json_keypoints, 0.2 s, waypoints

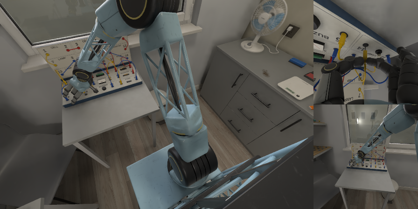R 751 337 74, 47 33 -82, -54 84 3, 4, tips 0 -16 159, 30 95 176, 0 11 161, -30 95 176. Base. Camera 6 170 693, 53 -27 -80, -46 -89 0
{"arm": {"points": [694.9, 297.1, 172.5, 757.7, 327.1, 74.0, 745.0, 347.1, 74.8], "thumb": [0.0, -16.2, 158.6], "index": [30.3, 95.1, 176.1], "middle": [0.0, 10.9, 161.0], "ring": [-30.3, 94.6, 175.9]}, "base": [0.0, 0.0, 0.000]}

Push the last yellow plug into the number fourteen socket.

{"arm": {"points": [692.9, 295.1, 170.5, 754.5, 326.5, 71.9, 743.8, 343.4, 72.6], "thumb": [0.0, -5.3, 152.4], "index": [30.3, 94.1, 176.1], "middle": [0.0, -6.1, 150.9], "ring": [-30.3, 94.7, 175.8]}, "base": [0.1, 0.0, 0.000]}
